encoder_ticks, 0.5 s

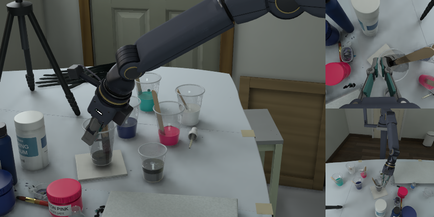R joints -11 78 -1 42 -29 36 -138, 802 61 96, 48 -21 -85, -22 -97 11, 7. Camera 409 957 629, 23 -87 -44, -97 -25 -1
1924,2940,2039,2529,1717,2455,478,7

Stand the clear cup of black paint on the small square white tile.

1924,2960,2037,2512,1716,2450,482,0
